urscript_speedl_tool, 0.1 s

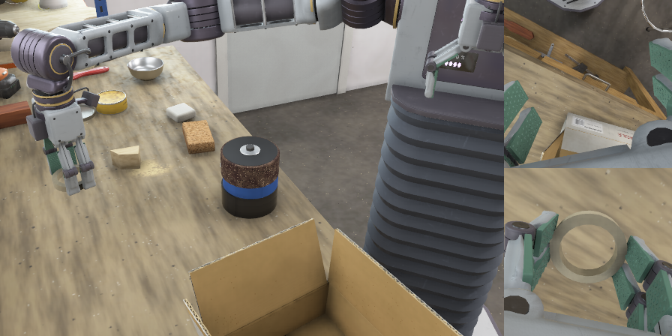R -328 534 760, -1 100 0, 63 0 -77, 68. L 345 345 705, 0 100 0, 94 0 -35, 112. Camera 645, 1 56 83, 100 -1 0

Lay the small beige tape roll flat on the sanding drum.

speedl(in_tool([0.002, 0.003, -0.004, 0.00, 0.00, 0.00]), a=5) # right
rq_move(128) # right
speedl(in_tool([0.000, 0.000, 0.000, 0.00, 0.00, 0.00]), a=5) # left
rq_move(0) # left
